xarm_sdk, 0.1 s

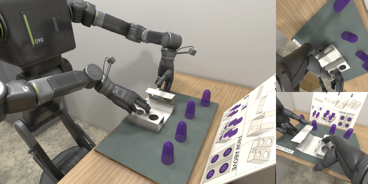R 449 61 922, 4 51 -86, 100 0 4, 96, tips 15 -12 123, 24 106 124, 6 106 126, -10 40 66, -22 39 60. L 510 184 947, 0 -86 -51, 0 -51 86, 96, tips 15 12 123, 24 -104 125, 6 -100 126, -10 -41 66, -21 -39 60. Base. Camera 789 -456 1359, -46 73 -52, 85 52 -3
right.set_servo_cartesian([449.0, 61.4, 921.7, 177.2, -30.3, 91.3])
right.set_gripper_position(850)
right.move_thumb(14.9, -12.2, 122.7)
right.move_index(23.5, 105.5, 124.3)
right.move_middle(6.3, 106.3, 125.7)
right.move_ring(-10.0, 40.1, 66.1)
right.move_little(-21.6, 39.0, 59.9)
left.set_servo_cartesian([509.6, 184.1, 946.5, 120.4, -0.2, -0.2])
left.set_gripper_position(850)
left.move_thumb(15.1, 12.3, 123.0)
left.move_index(23.9, -103.6, 125.1)
left.move_middle(6.0, -99.7, 126.4)
left.move_ring(-9.9, -40.5, 65.9)
left.move_little(-21.1, -39.2, 59.9)
base.move(0.0, 0.0, 0.0)

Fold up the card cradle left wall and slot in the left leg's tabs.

right.set_servo_cartesian([446.3, 61.0, 911.2, 180.1, -29.9, 89.7])
right.move_thumb(14.9, -12.3, 122.6)
right.move_index(23.5, 105.7, 124.3)
right.move_middle(1.3, 100.3, 126.8)
right.move_ring(-10.1, 40.0, 66.6)
right.move_little(-21.2, 39.3, 60.4)
left.set_servo_cartesian([509.7, 201.9, 936.7, 120.1, -0.1, -0.2])
left.move_thumb(15.0, 12.0, 123.1)
left.move_index(24.0, -105.8, 125.0)
left.move_middle(6.0, -105.8, 125.4)
left.move_ring(-10.3, -40.5, 65.9)
left.move_little(-21.6, -39.4, 59.9)
base.move(0.0, 0.1, 0.0)
